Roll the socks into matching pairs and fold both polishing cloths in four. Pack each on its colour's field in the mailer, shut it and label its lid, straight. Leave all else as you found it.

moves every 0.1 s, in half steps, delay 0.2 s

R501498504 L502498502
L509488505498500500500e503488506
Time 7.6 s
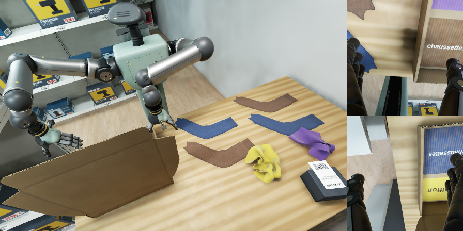C548 R348654341500600500593500536126t500425645i523574647m500574647r477574647e319574408 L465664368500600500407500464126t500576645i523426647m500426647r477426647e522583414

L523474507496500499500e512468520
L535464511494500497500e516452530
L539458511492500497500e515442538
L541454509492500497500e514436546
R500498502 L545452508492500497500e512436550
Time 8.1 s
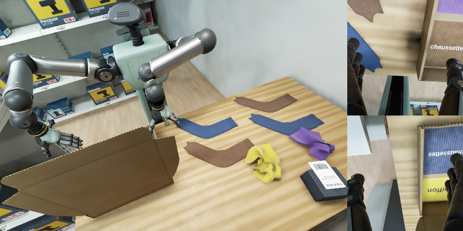C548 R348654341500600500593500536126t500425645i523574647m500574647r477574647e319574408 L472657369502600496407500464126t500576645i523426647m500426647r477426647e525574420

L550450506492500497500e509438554
L552450507492500497500e511444556
L555450509490500497500e520460551
L559448510490500497500
L561448508490500497500e522470549
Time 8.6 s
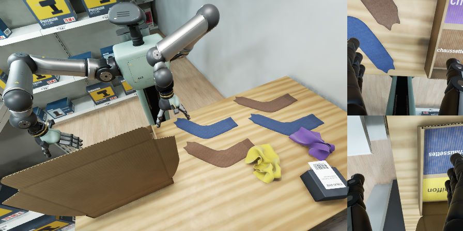C548 R347654341500600501593500536126t500425645i523574647m500574647r477574647e319574408 L485644370505599488407500464126t500576645i523426647m500426647r477426647e530558435

L564450506490500497500e513466554
L564450506488500496500e515472552
L563454508489500494500
L566456507489500494500
L570456505489500494500
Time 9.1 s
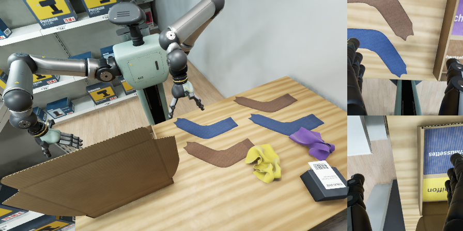C548 R347654341500600501593500536126t500425645i523574647m500574647r477574647e319574408 L502631371508597478407499464126t500576645i523426647m500426647r477426647e537551450

L574454504489498494500
L574454506489498494500
L574456506489500494500
L574458504487500494500
L575462500487500494500
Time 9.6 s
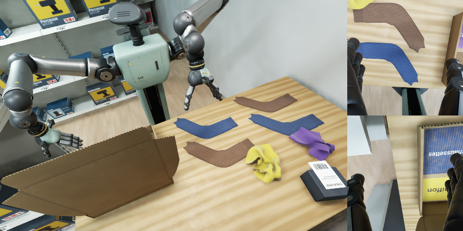C548 R348654341500600501593500536126t500425645i523574647m500574647r477574647e319574408 L522619371512594468407500464126t500576645i523426647m500426647r477426647e545550463

L575464500489500494500
L575464500488500496500
L571466499488500496500
L569468499489500494500
L567470497489500494500
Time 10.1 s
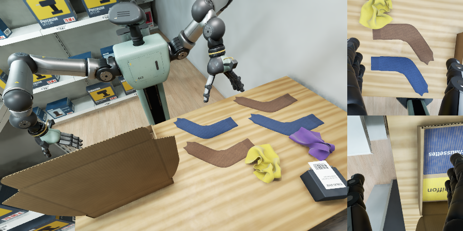C548 R348654341500600501593500536126t500425645i523574647m500574647r477574647e319574408 L542609370515589458407499464126t500576645i523426647m500426647r477426647e552552472

L567472497491498495500
L567472497491498495500
L563474498490500497500
L561478498490500497500
L557482497490500497500e520520505
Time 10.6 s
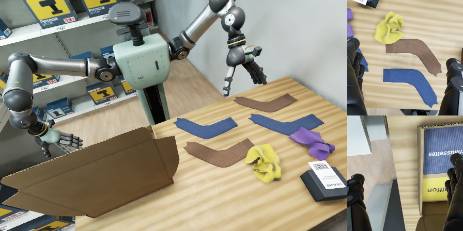C548 R348654341500600501593500536126t500425645i523574647m500574647r477574647e319574408 L559602368519584450407500464126t500576645i523426647m500426647r477426647e556555477

L549484498492500497500e520522501
L536490501494500497500
hold
hold
hold
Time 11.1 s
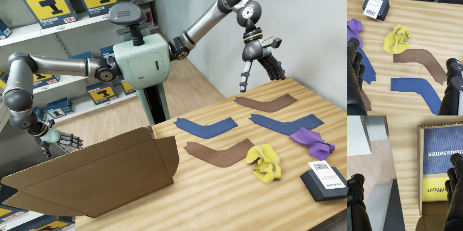C548 R348654341500600500593500536126t500425645i523574647m500574647r477574647e319574408 L571599367521581445407500464126t500576645i523426647m500426647r477426647e560559478

L500498502
L504498503500498500500
L513498506500492500500
L523498511498484498500
L530496514498480498500
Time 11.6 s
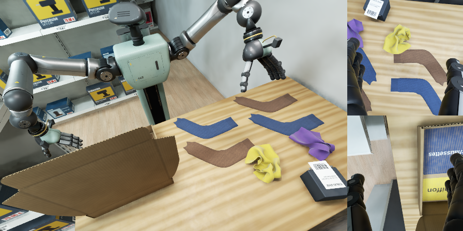C548 R348654341500600500593500536126t500425645i523574647m500574647r477574647e319574408 L572598367522581446408500462126t500576645i523426647m500426647r477426647e559559478

L535494513498478498500
L539494513498476498500
L540496515498474498500
L542494516498474498500
L544492516498472498500
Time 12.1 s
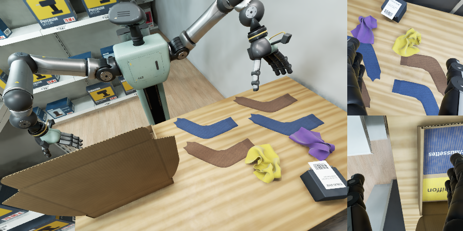C548 R348654341500600500593500536126t500425645i523574647m500574647r477574647e319574408 L580597370534580450416501445126t500576645i523426647m500426647r477426647e559558478

L547492514498470498500
L549494514498470498500
L547494514499472496500
L546494516499470496500
L546494516498470498500
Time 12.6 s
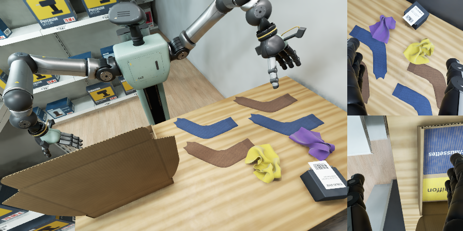C548 R348654341500600500593500536126t500425645i523574647m500574647r477574647e319574408 L595596374549578461436501423126t500576645i523426647m500426647r477426647e556556473

L549494514498470498500
L551496515497472496500
L547498514499472496500e482496467
L544496516498472498500
L543494514498474498500
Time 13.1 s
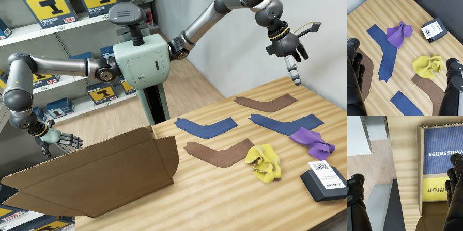C548 R348654341500600500593500536126t500425645i523574647m500574647r477574647e319574408 L607595377559576473457501410126t500576645i523426647m500426647r477426647e554556467

L539498513498476498500
L537498513498478498500e481502463
L533496512498480498500e480500465
L527492510499484496500e482504465
L515496508
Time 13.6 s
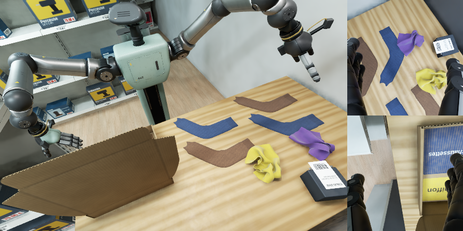C548 R348654341500600500593500536126t500425645i523574647m500574647r477574647e319575408 L618594380564575486479500402126t500576645i523426647m500426647r477426647e549556458

L505500505500498500500
L501498504
hold
L499498504
R500488502e503488496 L499488504e499490494
R500472502e503472496 L499472504e499474494
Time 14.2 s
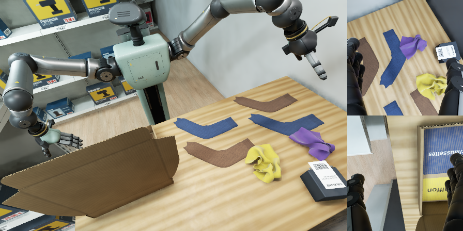C548 R348654341500600500593500536126t500425645i523574647m500574647r477574647e319575408 L621594381566575490484500401126t500576645i523426647m500426647r477426647e547556454

R501456504e504458497 L500458502e497462492
R501448504e506452499 L499450504e495460489
R499450504e506454497 L499452504e495462489
R500456502e504458497 L500458502e497464492
R500458502e503458496 L502460502e499462492
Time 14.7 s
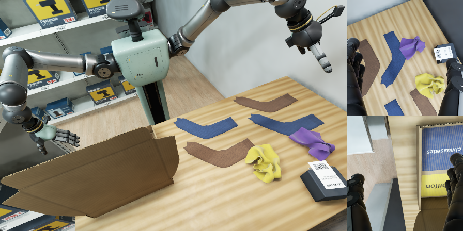C548 R348646341500600500593500536126t500425645i523574647m500574647r477574647e319567408 L621585381566575490484500401126t500576645i523426647m500426647r477426647e547549454

R500458502e503458496 L501458504e499460494
R499466504e501462496 L501466504e502462498
R501480504e501472494 L499480504e506472499
hold
hold
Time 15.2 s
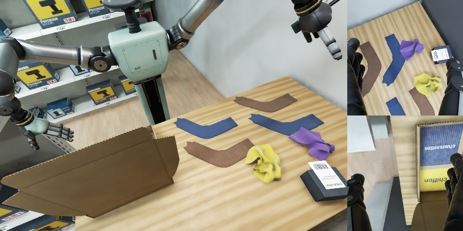C548 R348635341500600500593500536126t500425645i523574647m500574647r477574647e319556408 L621574381566575490484500401126t500576645i523426647m500426647r477426647e546537454

hold
hold
L499500504
R499496504 L494514501502506502500t500499500i500501500m500501500r500501500
L488532496505512507500t500493502i500504501m500504501r500504501
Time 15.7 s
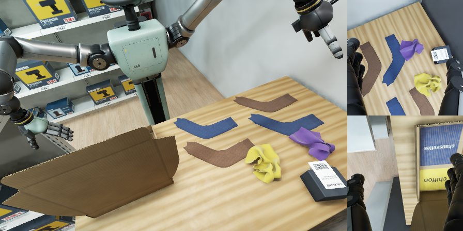C548 R348634341500600501593500536126t500425645i523574647m500574647r477574647e319555408 L621574381566575490484500401126t500576645i523426647m500426647r477426647e547536455

L485544494507516509500t500499500i500501500m500501500r500501500
L481550491507518509500t500497500i500504500m500504500r500504500
L477554489507522511500t500497499i500504499m500504499r500504499
L475556489509522511500t500495500i500505500m500505500r500505500
L473560488509522511500t500493500i500504500m500504500r500504500
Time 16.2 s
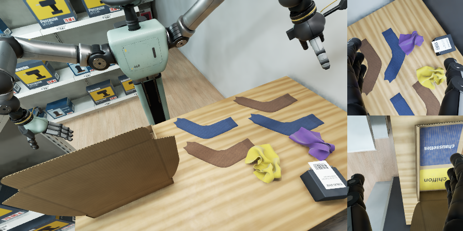C548 R348634341500600501593500536126t500425645i523574647m500574647r477574647e319554408 L616584378559579486472504404124t500572646i523430647m500430647r477430647e552539458

L474564486508524513500t500496500i500506500m500506500r500506500
L475568489510526513500t500494499i500508500m500508500r500508500
L473568488510526513500t500492500i500510500m500510500r500510500
L471570488510526513500t500492500i500510500m500510500r500510500
L472568486508526513500t500492500i500505500m500505500r500505500
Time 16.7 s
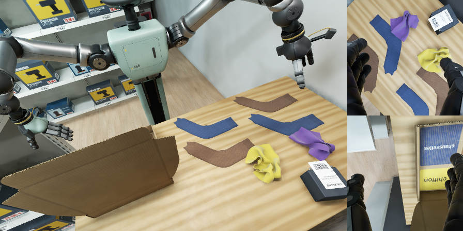C548 R348634341500600500593500536126t500425645i523574647m500574647r477574647e319554408 L610600374548586482452508413109t500565646i523438647m500438647r477438647e556543459

L469572488510526515500t500493500i500504500m500504500r500504500
L471568488510526515500t500493500i500505500m500505500r500505500
L472568486510526513500t500493500i500509500m500509500r500509500
L472568486510526513500t500492500i500511500m500511500r500511500
L474564484508524513500t500492499i500510500m500510500r500510500e508540469
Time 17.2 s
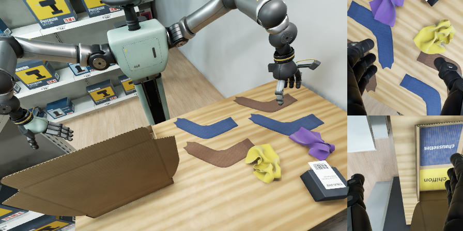C548 R348634341500600500593500536126t500425645i523574647m500574647r477574647e319554408 L600622370530594481429508430088t500554646i523449647m500449647r477449647e561551455

L476564485508524513500t500493499i500505500m500505500r500505500e508546469
L477562489509524511500t500493500i500505500m500505500r500505500
L477558489509522511500t500493500i500505500m500505500r500505500
L477554491509520511500t500492500i500505500m500505500r500505500
L477550491507520511500t500490500i500505500m500505500r500505500
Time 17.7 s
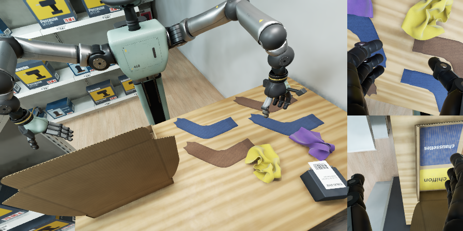C548 R348634341500600500593500536126t500425645i523574647m500574647r477574647e319555408 L594638366516597484416506447069t500545645i523459647m500459647r477459647e562559449

L479544491505518509500t500494500i500505500m500505500r500505500
L483540494505514507500t500495500i500505500m500505500r500505500
L488522496503508504500t500498500i500501500m500501500r500501500
L496506501t500491498i500505499m500505499r500505499
Lt500498500i500502500m500502500r500502500
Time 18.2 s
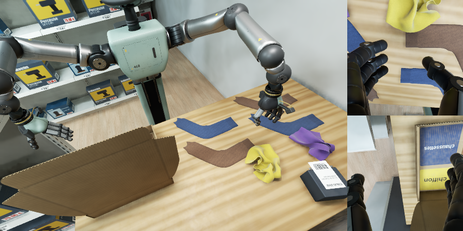C548 R348634341500600500593500536126t500425645i523574647m500574647r477574647e319555408 L587653362505599490407501463051t500536645i523467647m500467647r477467647e560566440

Lt500495499i500503499m500503499r500503499
Lt500488498i500507499m500507499r500507499
Lt500501500i500501500m500501500r500501500
hold
L499498504t500506501i500497501m500497501r500497501
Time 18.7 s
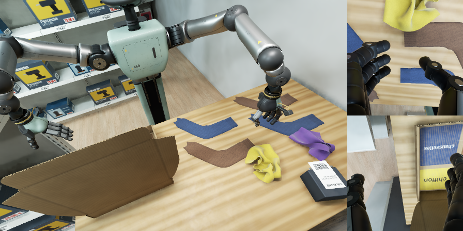C548 R348634341500600500593500536126t500425645i523574647m500574647r477574647e319555408 L587653362504599490407500463037t500527644i523472646m500472646r477472646e560566440

hold
hold
hold
B500502500
B500509500
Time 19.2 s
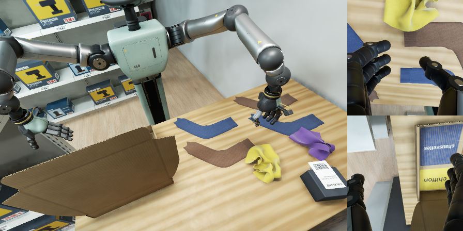C548 R348634341500600500593500536126t500425645i523574647m500574647r477574647e319555408 L587653363504599490407500463044t500532645i523470647m500470647r477470647e560566441

B500518500
B500528500
B500537500
B500546500
B500553500
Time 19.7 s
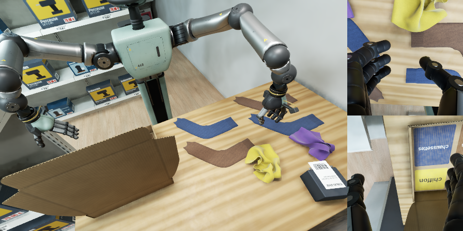C548 R356635344500600501593499536126t500425645i523574647m500574647r477574647e326554411 L595653366505599490407501463044t500532645i523470647m500470647r477470647e567566443

B500558500
B500563499
B500566499
B500568500
B500568500
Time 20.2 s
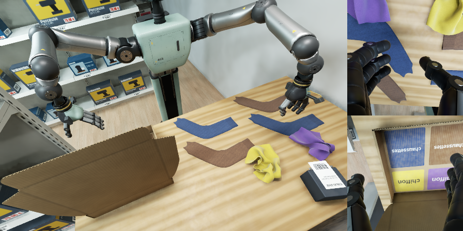C548 R388634357500600501593500536126t500425645i523574647m500574647r477574647e360554424 L628653378504599490407500463044t500532645i523470647m500470647r477470647e601566456

B500566500
B500566500
L499498504 B500561500
B500555500
B500549500
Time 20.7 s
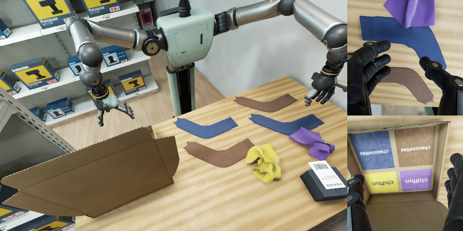C548 R422634370500600500593500536126t500425645i523574647m500574647r477574647e393555437 L662653391504599490407500464044t500532645i523470647m500470647r477470647e635566469

B500542500
B500533500
B500525500
B500515500
B500506500
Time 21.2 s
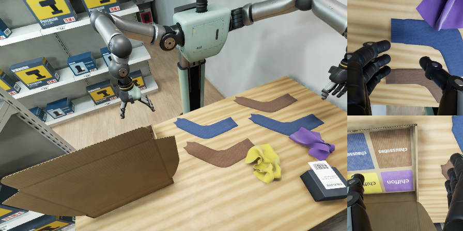C548 R442634377500600500593500536126t500425645i523574647m500574647r477574647e413555445 L682653399504599490407500463044t500532645i523470647m500470647r477470647e654566477

hold
hold
hold
hold
hold
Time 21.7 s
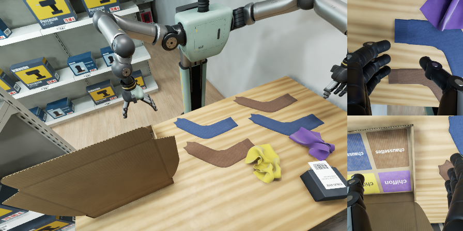C548 R443634378500600501593500536126t500425645i523574647m500574647r477574647e414555445 L682653399504599490407500464044t500532645i523470647m500470647r477470647e656566477

hold
hold
hold
hold
hold
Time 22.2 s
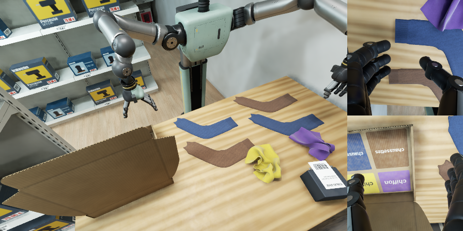C548 R443634378500600500593500536126t500425645i523574647m500574647r477574647e414555445 L683653399504599490407500463044t500532645i523470647m500470647r477470647e656566477

R499500504500504498500
R497502504499508496500
R494506503499512492500
R492508503499514490500
R494512503500518488500
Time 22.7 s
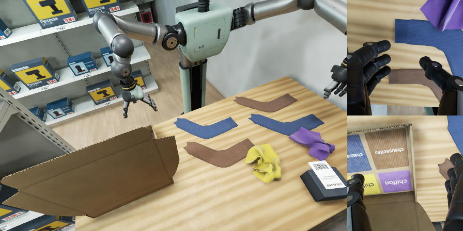C548 R443635378503600500595497531126t500425645i523574647m500574647r477574647e412557446 L683653399504599490407500463044t500532645i523470647m500470647r477470647e656566477

R496516501500522488500e481528508
R498520502500524484500e481532510
R502522502500526482500e477544509
R508526501501528478500e477552507
R512530498503528476500
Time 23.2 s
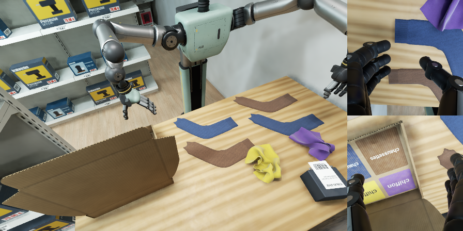C548 R442640377516599498598485513126t500425645i523574647m500574647r477574647e408564448 L682653399504599490407500463044t500532645i523470647m500470647r477470647e656566477

R523536495505528474500
R533536494507528475500
R545538492510530471500
R558538489512528469500e496582483
R572538489516524470500e505590476
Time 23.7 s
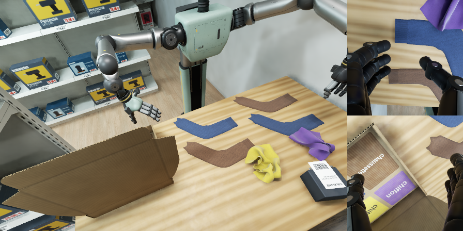C548 R450650375540591496590460482126t500425645i523574647m500574647r477574647e401585449 L682653399504599490407500463044t500532645i523470647m500470647r477470647e656566477

R588540489518522470500e516592468
R604536489520520470500e524586457
R622532492524514471500e539586449
R634524493525508475500e552576438
R645520501527504477500e563570434
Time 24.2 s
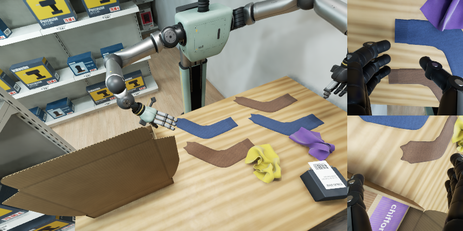C548 R476660371564577502570443457126t500425645i523574647m500574647r477574647e406608440 L682653399504599490407500463044t500532645i523470647m500470647r477470647e656566477

R658512509529500482500e576562429
R661504515528496486500e586548425
R666494524527492491500e594530426
R667486534525490497500e602518427
R666478544522488501500e610504428
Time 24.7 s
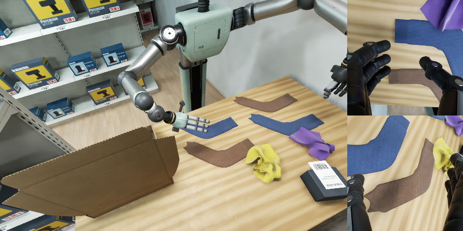C548 R514663372574564520562446443126t500425645i523574647m500574647r477574647e422620424 L682653399504599490407500463044t500532645i523470647m500470647r477470647e656566477

R657474551517486506500e613490434
R648470558513484512500e619474439
R635470562510484515500e620460447
R628468567506486519500e623448454
R614470567501488524500e621440465
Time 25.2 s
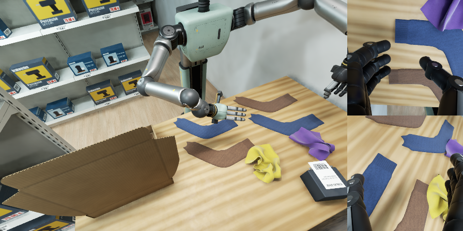C548 R557657385566563541572460444126t500425645i523574647m500574647r477574647e451620406 L683653399504599490407500463044t500532645i523470647m500470647r477470647e656566477

R600474568497490526500e616434477
R584480563492492527500e613426486
R569484557488494529500e605422500
R558488552484496530500e604420510
R547494542482498530500e597426517
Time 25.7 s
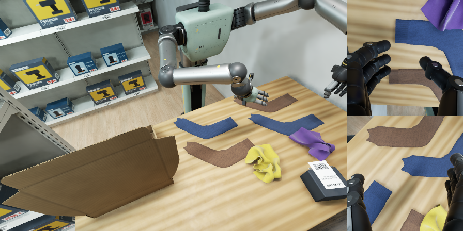C548 R587651403542579545586481453126t500425645i523574647m500574647r477574647e488598398 L683653399504599490407500463044t500532645i523470647m500470647r477470647e656566478

R538496533478500527500e589426526
R527502528476500527500e581434531
R518502518477502525500e574440536
R511502509475504523500e568444539
R506500503475506521500e559450540
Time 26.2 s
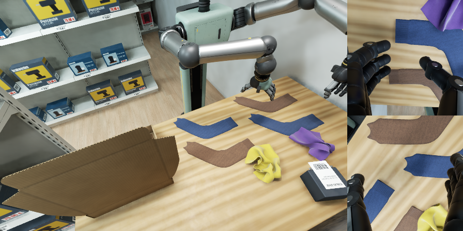C548 R597651411520593530589495455126t500425645i523574647m500574647r477574647e507583403 L683653399504599490407500463044t500532645i523470647m500470647r477470647e656566478

R504498499476506517500e553454539
R501498494476504515500
R499496490478504513500e543468538
R497496490480506512500e538472535
R495494491483506510500e530478530
